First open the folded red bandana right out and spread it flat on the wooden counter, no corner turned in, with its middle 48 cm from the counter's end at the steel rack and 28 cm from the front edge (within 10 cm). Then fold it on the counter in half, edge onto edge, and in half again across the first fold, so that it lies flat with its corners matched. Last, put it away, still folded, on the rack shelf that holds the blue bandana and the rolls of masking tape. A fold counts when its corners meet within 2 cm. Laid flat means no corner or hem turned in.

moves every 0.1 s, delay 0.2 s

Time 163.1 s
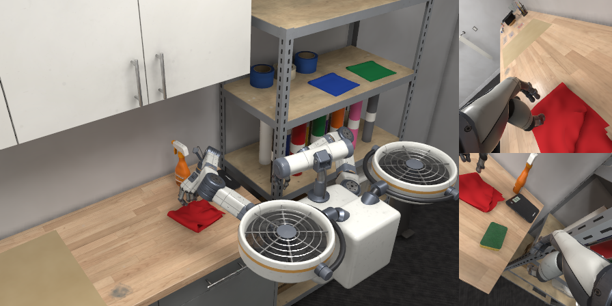C534 R554816670500600500438500578022t515528624i524566625m506566626r490540566l478539559e617777698 L456826656500600500583500555034t515477625i523429625m506428625r490459566l478461559e482769602

hold
hold
R490502495502500501500t500495500i500505500m500505500e489491497 L493499494500499500500
R479504489504500503500e476483494 L484498487
R467506483505500504500e459483491 L475498480500498500500
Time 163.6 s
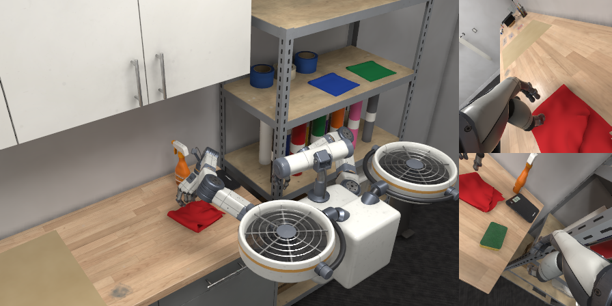C534 R553816670500600500438500578023t515528624i524566625m506566626r490540566l478539559e615775697 L455826655500600500583500555034t515477625i523429625m506428625r490459566l478461559e482769601

R458509478507500505500e445485487 L469497475500497500500
R454510476507500506500e442484478 L466497473500497500500
R454510476508500507500e447483471 L466496473501497500500
R454510479508500507500e450490470 L473496478500497501500
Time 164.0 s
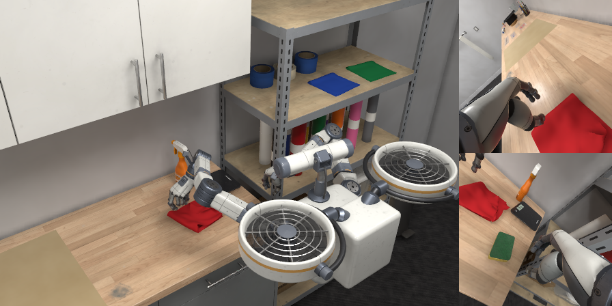C534 R538820662494599509438489578032t515524624i524570625m506571626r490540566l478539559e594768691 L444825646500600500581500558034t515477625i523429625m506428625r490459566l478461559e479770593

R452511482507500507500e453500471 L481498484500498501500
R451513490507500507500e459511477 L490500492
R450514496507500506500e463524483
R452514503506500506500e469535490
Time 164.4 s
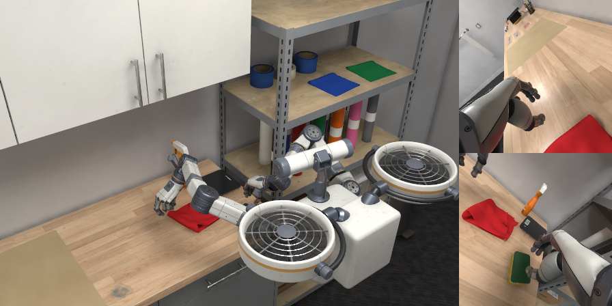C534 R517824654485597520440475576032t515523624i524570625m506571626r490540566l478539559e574767679 L434824637500600500579500561034t515477625i523429625m506428625r490459566l478461559e477771588

R453514507506500506500e474541493
R454514509507501506500e477543492 L500500500
R454515510507501506500e480542489
R455516511506500506500e483542487 L500500500
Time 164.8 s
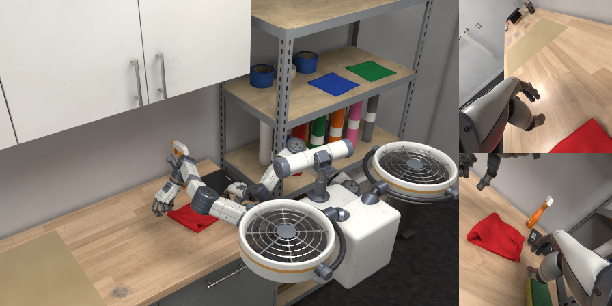C534 R496830656478593530443463573032t515523624i524570625m506571626r490540566l478539559e562784674 L433824637499600500579500561034t515477625i523429625m506428625r490459566l478461559e477771588

R458519512506500505500e486543486
R471525514504500503500e493541490
R483531518e500538498 Le499503500
R490524524e505530504
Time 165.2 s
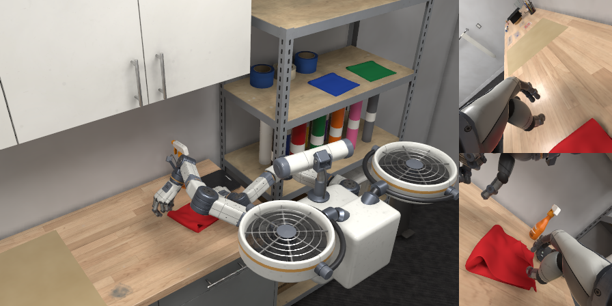C534 R477837660472588538446453570032t515523624i524571625m506571626r490540566l478539559e556801668 L433824637499600500579500561034t515477625i523429625m506428625r490459566l478461559e477771588

R492515529e508526507
R493506530
R493503531
R492500530
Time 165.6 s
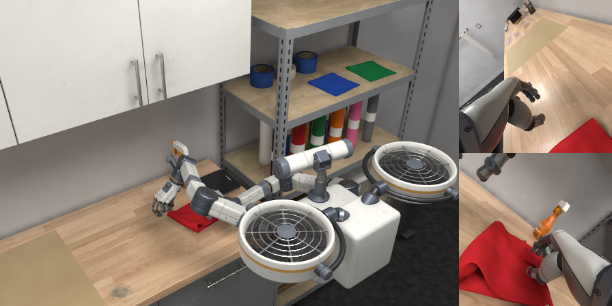C534 R472846670471588538446452569032t515523624i524570625m506571626r490540566l478539559e558811670 L433824637499600501579500561034t515477625i523429625m506428625r490459566l478461559e477772588

R492499529
R493500529
R493500527
R493500526
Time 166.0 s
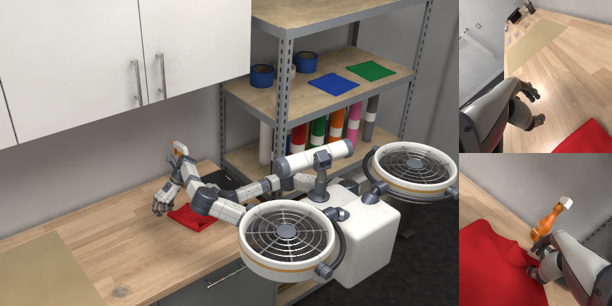C534 R469846683471588538446452569032t515523624i524570625m506571626r490540566l478539559e560811673 L433824637499600500579500561034t515477625i523429625m506428625r490459566l478461559e477772588

R493498526
R495492520e500492502
R497484512e498489502
R499475504e500487503
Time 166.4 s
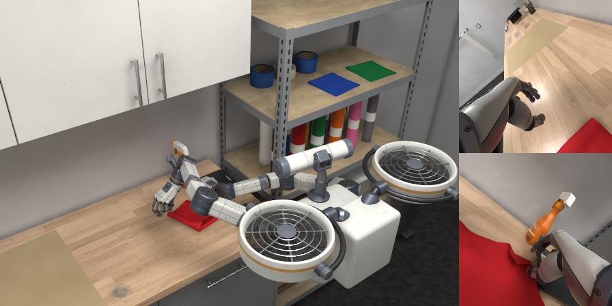C534 R466846695471588538446452570032t515523624i524570625m506571626r490540566l478539559e560809673 L433824637499600500579500561034t515477625i523429625m506428625r490459566l478461559e477772588

R503471496e501483505
R508472486499501500500e503482506
R513477478499502499500e503483505
R517483471498501499500
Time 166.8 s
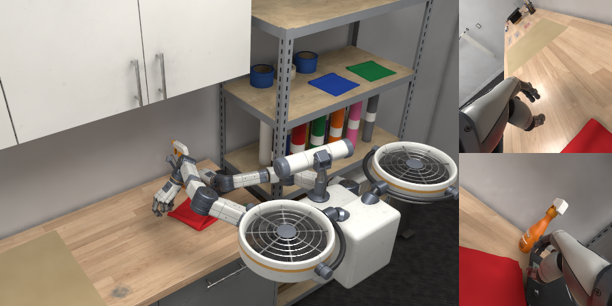C534 R466835695471588538447452570032t515523624i524571625m506571626r490540566l478539559e561803675 L433824637499600500579500561034t515477625i523429625m506428625r490459566l478461559e477772588

R520487467498501498500
R521488466498502498500
R520488464498502498500e498488497
R517490469498501498500e497483496
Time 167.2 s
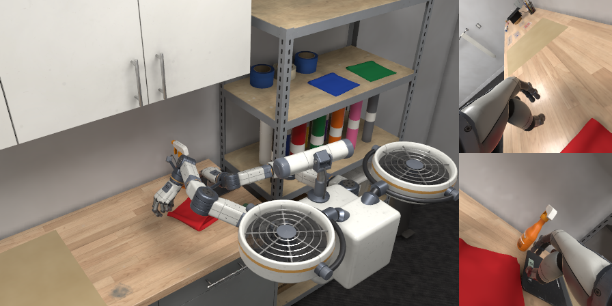C534 R474828682473589537447454572032t515523624i524570625m506571626r490540566l478539559e562799677 L433824637499600500579500561034t515477625i523429625m506428625r490459566l478461559e477772588

R513494478498501498500e499486497
R507498488e498495497
R502499496
hold
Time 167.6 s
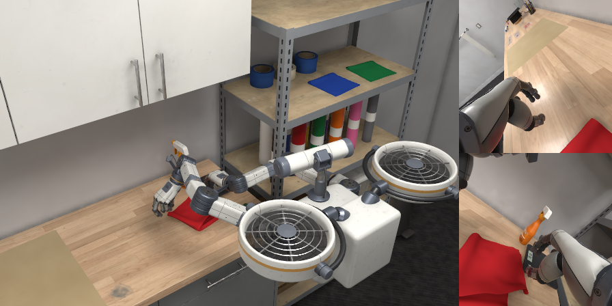C534 R481824671475590535448457574032t515523624i524570625m506571626r490540566l478539559e561794676 L433824637499600500579500561034t515477625i523429625m506428625r490459566l478461559e477772588

hold
R508499497498500499500e504494504 L505502503500499500500t500506500i500494500m500494501
R519498493496499497500e508487508 L512504506500497500500t500511500i500489500m500489501
R530497489495498496500e514476511 L520505510500496500500m500490500
